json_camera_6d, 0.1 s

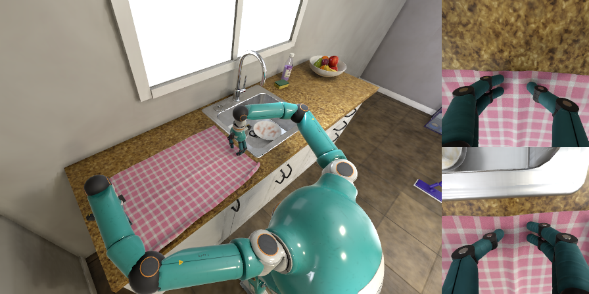R 79 11 1062, -4 68 73, 64 58 -51, 37, tips 0 -28 146, 12 27 147, -12 27 147. L -384 280 791, -2 68 74, -63 -58 52, 37, tips 0 28 146, 12 -27 147, -12 -27 147. Camera 1722, 5 -67 -74
{"right": {"position": [0.079, 0.011, 1.062], "rotation": [0.767, -0.448, 0.459, 0.640, 0.576, -0.508], "gripper": 0.037, "thumb": [0.000, -0.028, 0.146], "index": [0.012, 0.027, 0.147], "middle": [-0.012, 0.027, 0.147]}, "left": {"position": [-0.384, 0.280, 0.791], "rotation": [-0.779, 0.448, -0.438, -0.626, -0.584, 0.516], "gripper": 0.037, "thumb": [0.000, 0.028, 0.146], "index": [0.012, -0.027, 0.147], "middle": [-0.012, -0.027, 0.147]}}

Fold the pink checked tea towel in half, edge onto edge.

{"right": {"position": [0.079, 0.013, 1.065], "rotation": [0.766, -0.448, 0.460, 0.641, 0.576, -0.507], "gripper": 0.038, "thumb": [0.000, -0.028, 0.146], "index": [0.012, 0.027, 0.147], "middle": [-0.012, 0.027, 0.147]}, "left": {"position": [-0.384, 0.283, 0.794], "rotation": [-0.779, 0.449, -0.437, -0.626, -0.585, 0.515], "gripper": 0.037, "thumb": [0.000, 0.028, 0.146], "index": [0.012, -0.027, 0.147], "middle": [-0.012, -0.027, 0.146]}}
